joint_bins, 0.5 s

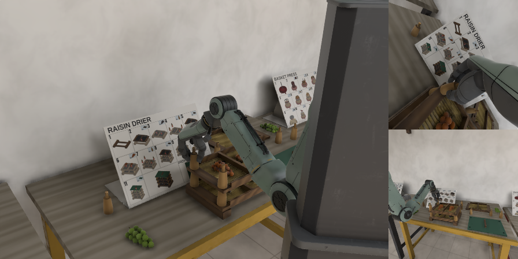R joints -41 9 113 5 -84 -28, 473 368 163, 22 -9 -97, 41 91 0, 20, tips 19 37 149, 31 75 150, 8 76 150, -13 52 68. Torso joints 679. Base. Camera -660 245 782, 91 10 -41, 11 -99 1

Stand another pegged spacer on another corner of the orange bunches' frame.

128 127 127 128 130 128 11 128 125 129 128 129 128 128 129 128 128 128 127 128 128 128 128
